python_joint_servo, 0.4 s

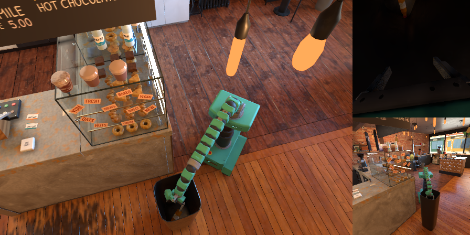R joints 8 34 -3 0 -1 16 1, 914 -71 680, 51 -3 -86, 8 100 0, 110. Torso joints 268. Camera 1187 148 2467, -46 -28 -84, -50 86 -2
arm.servo_j([0.148, 0.588, -0.045, 0.001, -0.025, 0.280, 0.024])
arm.gripper.move(0.110)
torso.move(0.268)

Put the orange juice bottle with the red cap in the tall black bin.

arm.servo_j([0.149, 0.584, -0.045, 0.005, -0.024, 0.279, 0.024])
